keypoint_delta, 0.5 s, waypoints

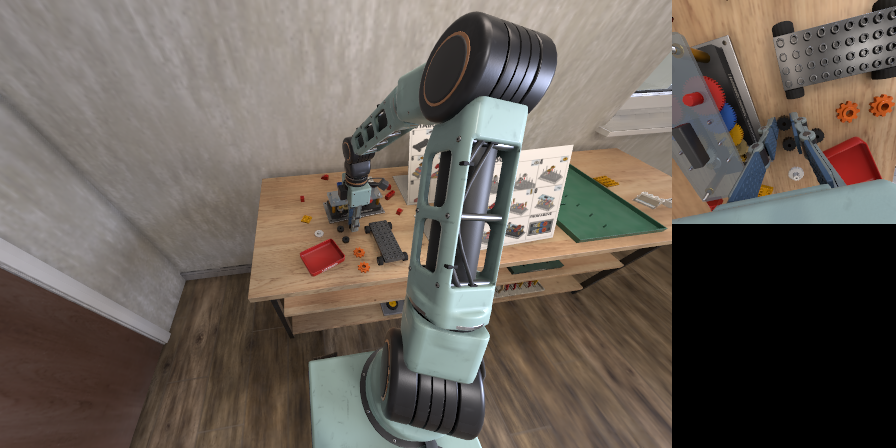R 59 574 523, 1 100 0, 26 -1 -97, 23. Base. Head -8 48. Camera 604, 0 74 67, 100 0 0

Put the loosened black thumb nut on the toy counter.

R500502500496500514504500486 E501499
